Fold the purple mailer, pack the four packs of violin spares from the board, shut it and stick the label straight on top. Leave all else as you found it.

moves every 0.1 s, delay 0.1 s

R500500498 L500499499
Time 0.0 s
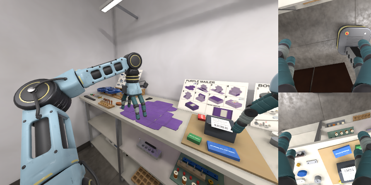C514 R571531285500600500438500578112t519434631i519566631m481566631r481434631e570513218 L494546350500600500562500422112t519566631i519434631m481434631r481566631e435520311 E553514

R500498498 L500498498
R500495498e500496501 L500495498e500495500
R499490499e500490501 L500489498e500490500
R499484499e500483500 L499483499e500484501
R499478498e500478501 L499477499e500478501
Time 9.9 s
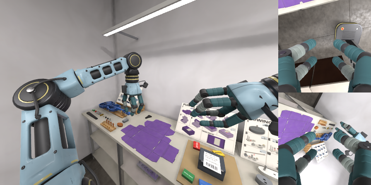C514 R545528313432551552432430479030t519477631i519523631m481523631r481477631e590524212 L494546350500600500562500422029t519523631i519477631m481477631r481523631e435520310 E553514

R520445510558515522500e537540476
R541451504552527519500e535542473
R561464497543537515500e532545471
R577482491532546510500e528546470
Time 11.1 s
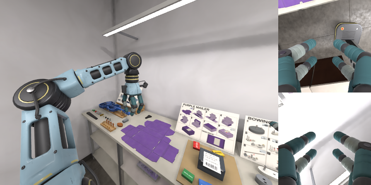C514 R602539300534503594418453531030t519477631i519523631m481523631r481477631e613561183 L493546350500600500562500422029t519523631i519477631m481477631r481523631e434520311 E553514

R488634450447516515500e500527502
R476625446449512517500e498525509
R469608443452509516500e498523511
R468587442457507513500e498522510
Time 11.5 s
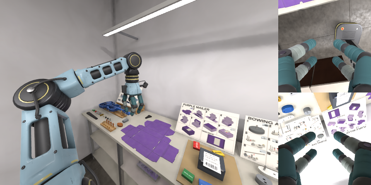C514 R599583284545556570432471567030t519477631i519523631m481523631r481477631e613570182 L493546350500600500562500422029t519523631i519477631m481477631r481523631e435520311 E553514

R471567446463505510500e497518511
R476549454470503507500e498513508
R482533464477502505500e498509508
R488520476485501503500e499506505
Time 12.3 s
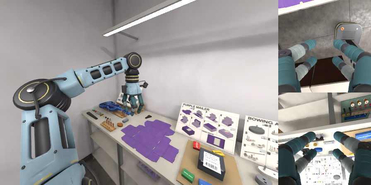C514 R589609262539586532437500578030t519477631i519523631m481523631r481477631e612578185 L493546350500600500562500422029t519523631i519477631m481477631r481523631e435520311 E553514

hold
L499500499
L497505502500501500500
L492515509500503499500
L487529517500506498500
L485544523500510498500e483537520
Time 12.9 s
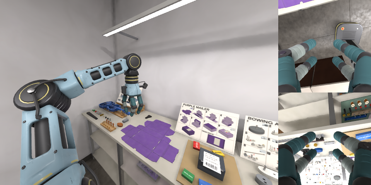C514 R589609262539587531438500578030t519477631i519523631m481523631r481477631e612578185 L493548351500600500561500421029t519523631i519477631m481477631r481523631e434521311 E553514

L488559526500516498500e483549525
L498573524500522497500e487561530
L514584519501530497500e496570534
L534591510504536497500e509577537
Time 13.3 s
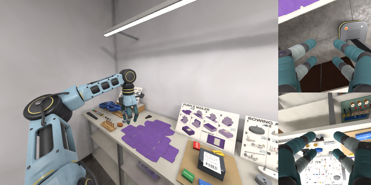C514 R589609262539587531438500578030t519477631i519523631m481523631r481477631e612578185 L489565359503600499549498413029t519523631i519477631m481477631r481523631e428536318 E553514

L555595500507538498500e523579538
Re500500501 L576592487512539499500e539579536
L594581471517540498500e555573533
L609561455522544495500e568560528
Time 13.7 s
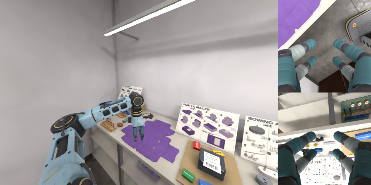C514 R589609262539587531438500578030t519477631i519523631m481523631r481477631e612578185 L503596362505600502511502401029t519523631i519477631m481477631r481523631e433561330 E553514

L614540439525546492500e575544522
L611519428527546489500e578531515
L599504422527544487500e573518509
L583493423525540487500e568511503
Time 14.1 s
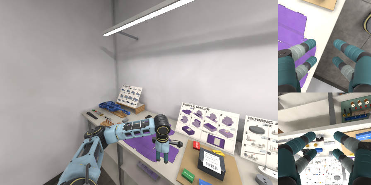C514 R589609262539587531438500578030t519477631i519523631m481523631r481477631e612578185 L538613348516596522464526410029t519523631i519477631m481477631r481523631e455579339 E553514

L564489431522534487500e554504500
L545489444517526489500e541501498
L527491462511517492500e526499498
L513495479
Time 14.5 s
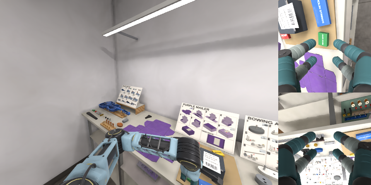C514 R588609262539587531438500578030t519477631i519523631m481523631r481477631e611578185 L561611328536586535440550438029t519523631i519477631m481477631r481523631e475581340 E553514

L504498491502504498500
L501499497
hold
hold
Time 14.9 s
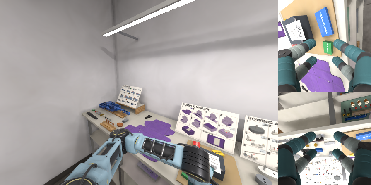C514 R588609262539587531438500578030t519477631i519523631m481523631r481477631e612578185 L567609321545582536436557449029t519523631i519477631m481477631r481523631e479581340 E553514

hold
hold
L499500500
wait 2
B500502500
B502507502
L498499500 B504515504
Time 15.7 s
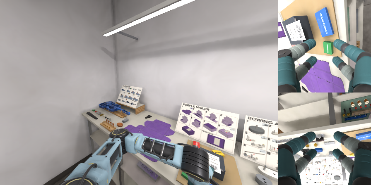C514 R588609262539587531438500578030t519477631i519523631m481523631r481477631e611578186 L567609321545582536436557449029t519523631i519477631m481477631r481523631e478581340 E553514

B506523506
B508531508
B509538510
B511545512
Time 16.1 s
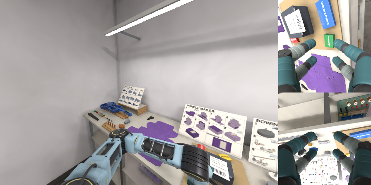C514 R588609262539587531438500578030t519477631i519523631m481523631r481477631e611578186 L566609322545582536436557449029t519523631i519477631m481477631r481523631e477581341 E553514

B512551513
B514557514
B515561515
B515565517
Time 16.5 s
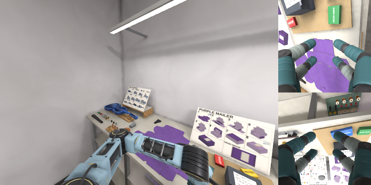C514 R588609262539587531438500578030t519477631i519523631m481523631r481477631e611578186 L566609322545582536436557449029t519523631i519477631m481477631r481523631e478581341 E553514

B515567518
B516569518
B517570518
B517570518
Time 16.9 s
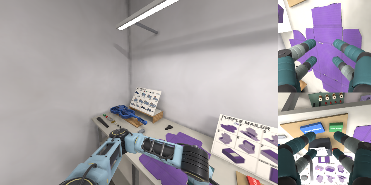C514 R588609262539587531438500578030t519477631i519523631m481523631r481477631e612578185 L566609321545582536436557449029t519523631i519477631m481477631r481523631e478581340 E553514

B516568517
B516566517
B515563516
B514559515
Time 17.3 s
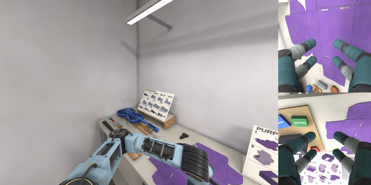C514 R588609262539587531438500578030t519477631i519523631m481523631r481477631e612578185 L566609321545582536436557449029t519523631i519477631m481477631r481523631e478581340 E553514

B513554514
B512549513
B510543511
B509536509
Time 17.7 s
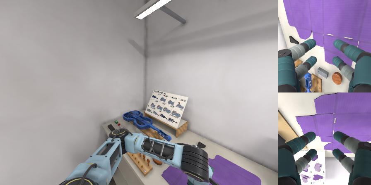C514 R589609262539587531438500578030t519477631i519523631m481523631r481477631e612578185 L567609321545582536436557449029t519523631i519477631m481477631r481523631e478581339 E553514

B507528507
B505520505
B503511503
hold
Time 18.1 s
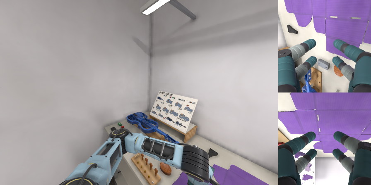C514 R589609261539587531438500578030t519477631i519523631m481523631r481477631e612578184 L567609321545582536436557449029t519523631i519477631m481477631r481523631e479581339 E553514

hold
hold
hold
hold
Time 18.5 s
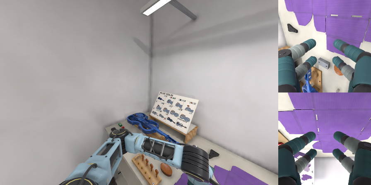C514 R588609262539587531438500578030t519477631i519523631m481523631r481477631e611578186 L566609322545582536436557449029t519523631i519477631m481477631r481523631e478581340 E553514

E496503
E478517
E447541
E412569
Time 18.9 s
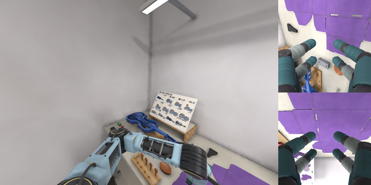C514 R588609263539587532437500578030t519477631i519523631m481523631r481477631e612578186 L566609322544582536437557448029t519523631i519477631m481477631r481523631e477581340 E552514

E383592
E367605
E365606
E379594
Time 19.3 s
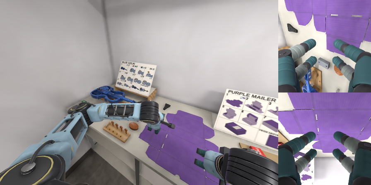C534 R564600296522587545410500543030t519477631i519523631m481523631r481477631e618570237 L518600340525582552465557426029t519523631i519477631m481477631r481523631e431572319 E527534

E408572
E445543
hold
hold
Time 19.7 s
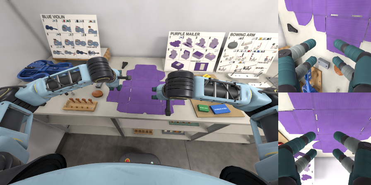C554 R529593319501587550400500501030t519477631i519523631m481523631r481477631e603562289 L469593340500582557499557418029t519523631i519477631m481477631r481523631e398565283 E502553

hold
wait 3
Rt500499500i500501500m500501500r500499500
Rt500487502i500513502m500513502r500487502
Rt500464501i500538500m500538500r500462500
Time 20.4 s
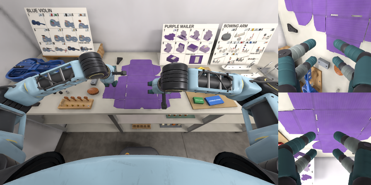C555 R526592321499587550400500498030t519477631i519523631m481523631r481477631e601562292 L465592339499582557502557418029t519523631i519477631m481477631r481523631e397564280 E500555

Rt500445492i500554492m500554492r500443491
Rt500443481i500559480m500559480r500444483
Rt500462481i500542480m500542480r500460481
Rt500481486r500477485
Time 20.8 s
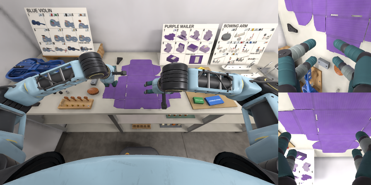C555 R526592321499587550400500498112t519425627i519571628m481571628r481428628e601562292 L465592339499582557502557418029t519523631i519477631m481477631r481523631e397564280 E500555

hold
Ri500503497m500503497
R499501499 L500500501500498497500t500502500i500498500m500498500r500502500
R495508499 L499502510498491485500
